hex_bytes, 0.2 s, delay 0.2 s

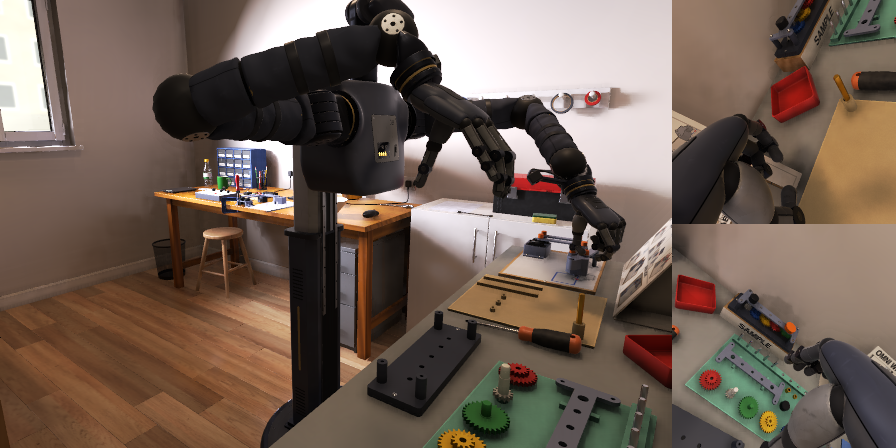R 171 74 575, 0 100 0, 81 0 -59, 96, tips 15 -12 123, 21 106 124, 4 106 125, -13 107 122, -28 104 102. L 537 271 841, 1 100 -3, -24 3 97, 16, tips 18 -25 107, 17 -68 108, 6 -43 74, -10 -40 66, -21 -39 60. Base. Camera 388, 0 22 97, 100 0 0

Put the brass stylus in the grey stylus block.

8008008008008008000008008008008008008008008008008008008008008008009E9653874800800800D69800800800800800800800800800800800800800800800800800800
